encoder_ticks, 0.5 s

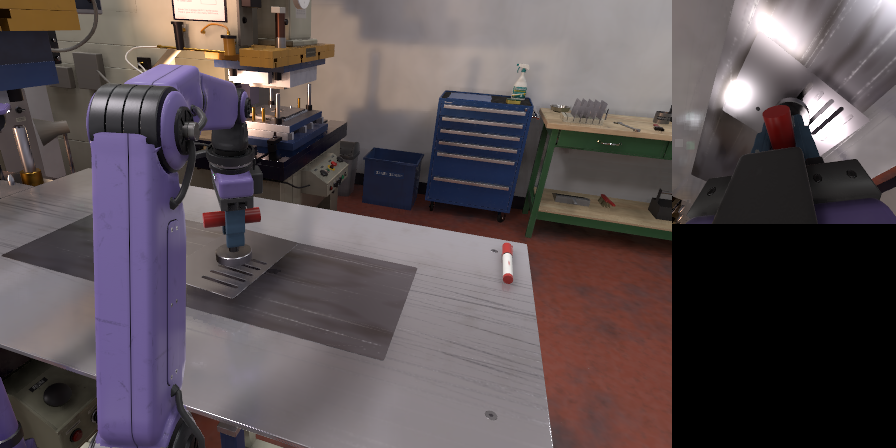R joints -8 -53 12 89 4 71 65, 304 364 77, 1 14 -99, -8 -99 -14, 29. Camera 154 -293 408, 42 80 -42, 90 -44 4
1954,1440,2189,3064,2089,2855,2792,29

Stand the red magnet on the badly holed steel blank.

1927,1392,2265,3025,2087,2813,2816,19
